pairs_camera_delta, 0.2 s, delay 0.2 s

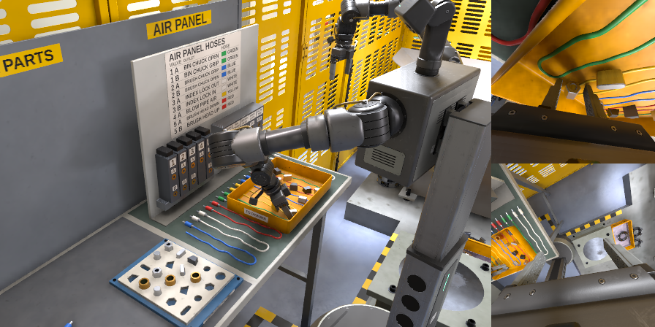R 416 -395 1840, -2 87 50, 70 -34 62, 110. L 157 179 1524, 48 72 50, -15 -50 85, 41. Base. Camera 936, 2 -87 -50

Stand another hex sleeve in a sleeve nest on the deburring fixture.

R: position x=+0 y=+0 z=+0 | L: position x=+1 y=+0 z=+0 grip=-40 | base forward=+0 left=+0 turn_left=+0.0
